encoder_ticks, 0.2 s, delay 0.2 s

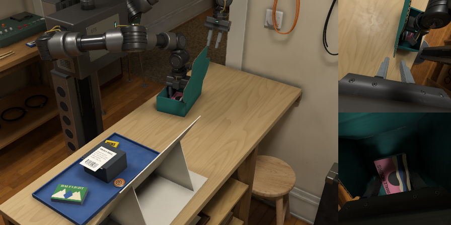R joints 104 -16 -115 77 -65 19 83, 489 87 868, 0 -1 -100, 98 19 0, 69. L joints 132 38 -127 92 -61 46 -109, 549 275 1087, -3 -36 -93, -98 -19 10, 30. Torso joints 675. Base. Camera 1380 -1245 1879, -48 67 -56, 82 57 -1
3228,1865,744,2923,1306,2267,2994,69,3555,2477,599,3091,1354,2574,802,30,675,0,0,2048

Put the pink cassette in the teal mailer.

3228,1864,744,2921,1305,2267,2994,84,3555,2477,600,3091,1354,2573,803,30,675,0,0,2048
